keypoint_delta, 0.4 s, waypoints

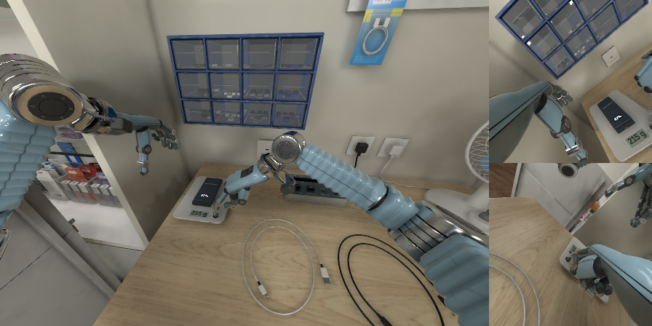R -14 383 353, 22 98 3, -97 21 14, 0, tips 34 119 85, 32 167 127, 6 62 69, -10 58 63, -22 58 56. L -230 219 388, 0 100 0, -15 0 -99, 108, tips 16 -23 126, 25 -155 127, 6 -155 127, -11 -156 122, -28 -156 103. Camera 433, 0 53 85, 100 0 0

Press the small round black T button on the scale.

R500502501500501499500501499t500500500i499500500m500500501r500500500l501500501 L500500500
